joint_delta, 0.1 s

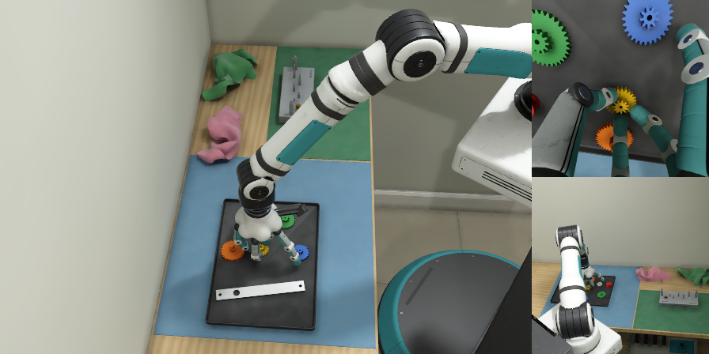R joints -49 65 76 0 39 -33, 469 473 27, 0 0 -100, 14 99 0, 23, tips 0 -19 147, 90 -29 145, 12 17 147, -11 16 147, -89 -29 145. Torso joints 808. Camera -72 1106 1307, 40 -49 -78, -80 -60 -3

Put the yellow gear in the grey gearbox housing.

R500498502500500500485t500512494i500500500m494491495r505493495l500500500
